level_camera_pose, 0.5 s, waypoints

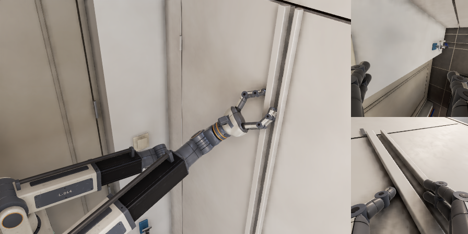R 255 498 841, 73 -67 -12, 33 50 -80, 46, tips 0 -32 145, 12 31 146, -12 31 146. L -143 1065 1188, -29 81 50, 42 58 -70, 126, tips 0 75 146, 12 -74 146, -12 -74 146. Camera 2000, -1 54 84, 100 1 0
R564625460573433488533550420046t500500500i500500500m500500500 L464766547471581550542558430126t500500500i500500500m500500500

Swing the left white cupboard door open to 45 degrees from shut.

R564624461573433488533550420031t500510499i500492499m500492500 L454770537487596525549528418126
